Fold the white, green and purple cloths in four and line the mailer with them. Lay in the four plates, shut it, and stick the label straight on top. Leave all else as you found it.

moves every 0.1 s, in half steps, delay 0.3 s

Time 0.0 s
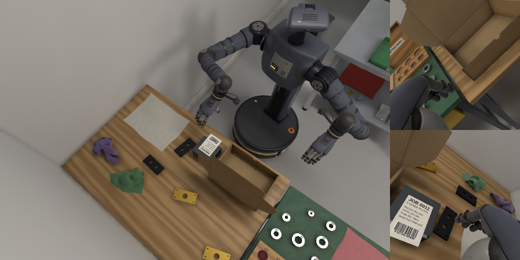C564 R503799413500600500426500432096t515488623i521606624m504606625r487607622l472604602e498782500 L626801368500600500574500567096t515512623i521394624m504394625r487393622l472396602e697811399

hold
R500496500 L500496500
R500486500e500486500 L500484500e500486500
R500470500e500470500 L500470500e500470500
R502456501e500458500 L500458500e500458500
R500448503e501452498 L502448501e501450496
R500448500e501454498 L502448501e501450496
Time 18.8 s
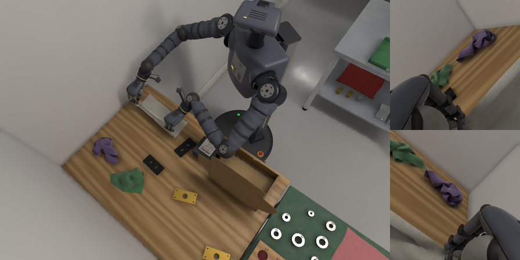C564 R396822456481595476442470425000t515540625i522550626m505550626r488547622l472549609e464784552 L447822415475595483579530553000t515460625i521448626m503452625r487453622l472451609e523794368

R518516523493500505500 L518514523496502507500e502508507
R518518523492498506500 L519518524496504507500
R519522524492498506500 L520522522496504507500
R518522523492500504500 L519524521495504506500
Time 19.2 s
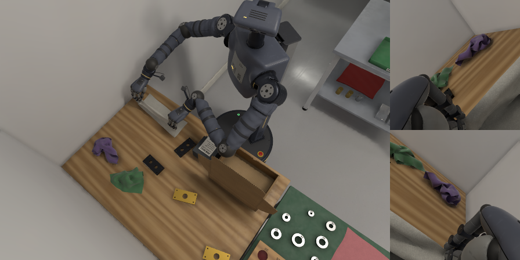C564 R400824461478593472443464426000t515540625i522550626m505550626r488547622l472549609e469785558 L451825420469593481579536550000t515460625i521449626m503452625r487453622l472451609e523796370

R513518516 L513518516496504505500
R507512511499500502500 L507512511497502503500
R503506505499500502500 L502506504
R502502501
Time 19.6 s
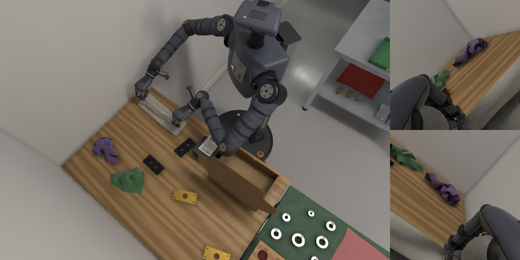C564 R404829465475591467444459428000t515540625i522550626m505550626r488547622l472549609e474786563 L454829424464591479578541546000t515460625i521449626m503452625r487453622l472451609e525799372

hold
hold
hold
hold
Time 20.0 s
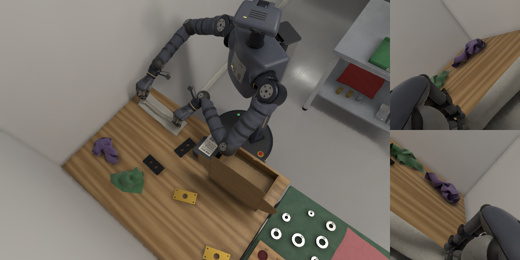C564 R404830466474591466445458428000t515540625i522550626m505550626r488547622l472549609e474786564 L455830425464591478578542546000t515460625i521449626m503452625r487453622l472451609e525799372

hold
hold
hold
hold
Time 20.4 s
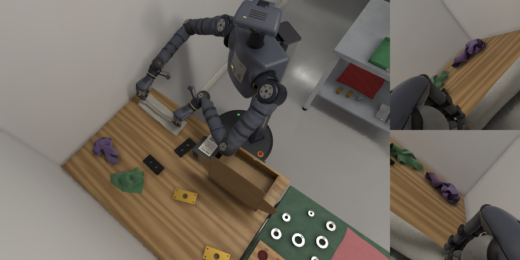C564 R404830466474591466445458428000t515540625i522550626m505550626r488547622l472549609e474786564 L455830425464591478578542546000t515460625i521449626m503452625r487453622l472451609e525799372

hold
hold
hold
hold
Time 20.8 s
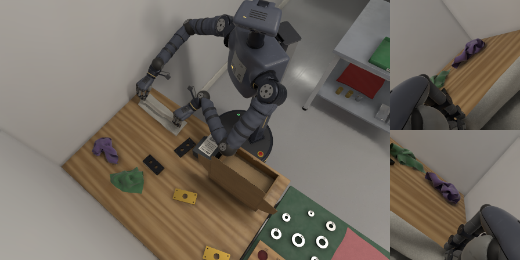C564 R404830466474591466445458428000t515540625i522550626m505550626r488547622l472549609e474786564 L455830425464591478578542546000t515460625i521449626m503452625r487453622l472451609e525799372

hold
hold
hold
hold
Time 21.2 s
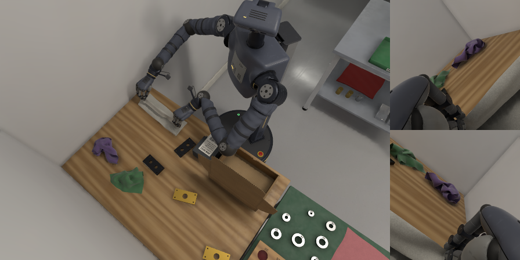C564 R404830466474591466445458428000t515540625i522550626m505550626r488547622l472549609e474786564 L455830425464591478578542546000t515460625i521449626m503452625r487453622l472451609e525799372

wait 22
R502504501499500502500 L503504503500502503500
R505508504495500503500 L505508504499502504500
R508514509491500508500 L508514506496504507500
R510518513487500510500 L509518511494506510500
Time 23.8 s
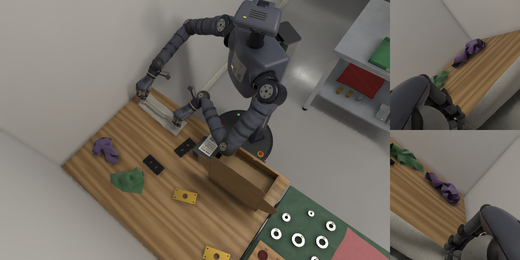C564 R404830466474591466445458428000t515540625i522550626m505550626r488547622l472549609e475786564 L455830425464591479578542546000t515460625i521449626m503452625r487453622l472451609e525799372

R511522515485500511500 L511524512492508512500
R511522515484500513500 L511524512494508513500
R512524513484500513500 L511522512494508513500e504506501
R511524512485500511500 L511520512492508512500
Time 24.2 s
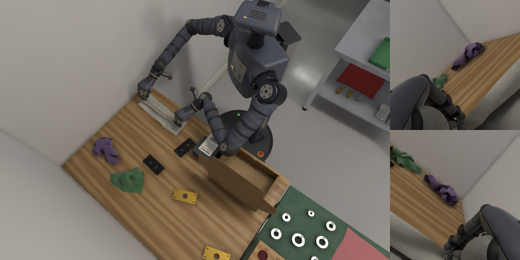C564 R406833467469586460447449432000t515540625i522550626m505550626r488547622l472549609e479789567 L456833426457587477577549541000t515460625i521449626m503452625r487453622l472451609e527801373

R506518508488500508500 L509514508495506509500
R503510505493500505500 L507510504
R502504501 L504506501500502503500
hold
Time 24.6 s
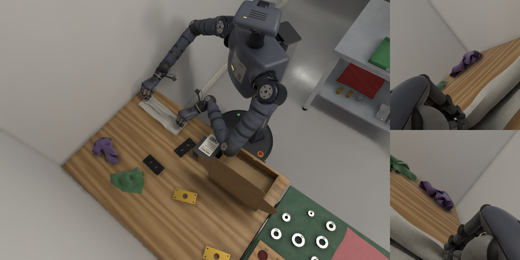C564 R408837470462578451452438438000t515540625i521550626m505550626r488547622l472549609e484792568 L458837429448582476574557534000t515460625i521449626m503452625r487453622l472451609e528803373

L500500500500500500500
hold
hold
hold
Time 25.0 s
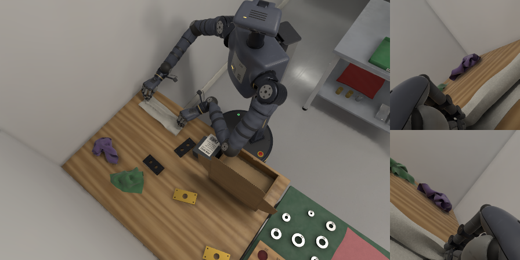C564 R408838470461577449453436439000t515540625i521550626m505550626r488547622l472549609e484792568 L459838429446581476574559533000t515460625i521449626m503452625r487453622l472451609e529803373

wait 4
R500498500
Rt503525489i498487495m500495497r500503500l499503500 L500498500t503475489i499514494m501503498r500497500l499497500
R499496502t502507496i500505501m499506499r500508500l498511501 Lt501493496i500497500m501492500r499489500l499491501
Rt501490499i500514500m499515500r500517500l499519501 L500498500t500510499i500487500m501485501r499478502l499484501
